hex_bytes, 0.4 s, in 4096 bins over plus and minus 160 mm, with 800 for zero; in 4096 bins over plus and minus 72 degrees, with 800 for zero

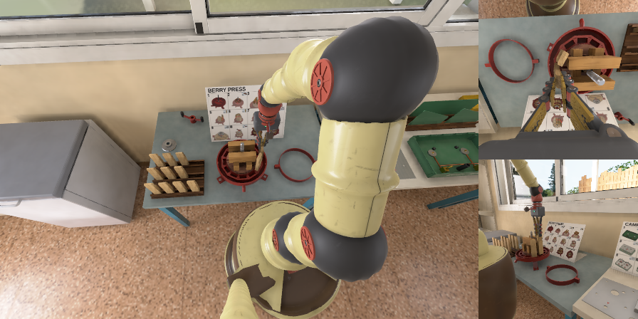R 102 716 467, 0 100 0, -100 0 -7, 10. Base. Camera 1707, 0 88 47, 100 0 0

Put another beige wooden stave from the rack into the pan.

80181C814800800800FF6800800800
